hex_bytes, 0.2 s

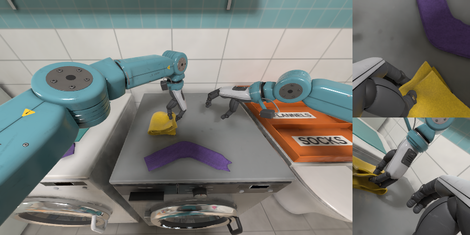R 159 279 376, -26 94 23, -71 -34 62, 58, tips 15 10 124, 21 83 125, 4 83 126. L -36 331 396, -59 81 -1, -81 -59 -1, 0, tips 19 -59 114, 22 -75 128, 4 -67 126. Base. Head 0 40. Camera 390, 0 65 76, 100 0 0

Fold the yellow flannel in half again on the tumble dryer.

80080080080080080066D8008008008008008008008008007FF8CA7E08BD7FE802FFF800800800800800800800800800800800800800800
